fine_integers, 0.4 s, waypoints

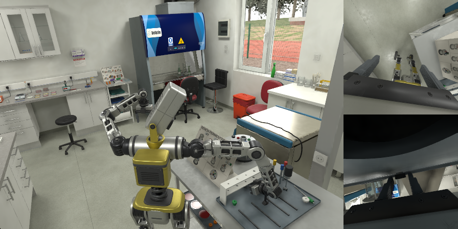R 201 -530 23, 71 55 -43, -61 79 0, 39. L 407 165 373, 0 0 -100, 0 -100 0, 110. Base. Camera -942 -293 1004, 90 18 -39, 16 -98 -7
20060,-53006,2341,-6639,19327,4125,3915,40708,16517,37325,31408,23,-1,11000,0,0,0

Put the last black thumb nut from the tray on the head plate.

19981,-53023,2433,-6641,19333,4124,15,40710,16521,37323,31407,24,-1,11000,1,5,4
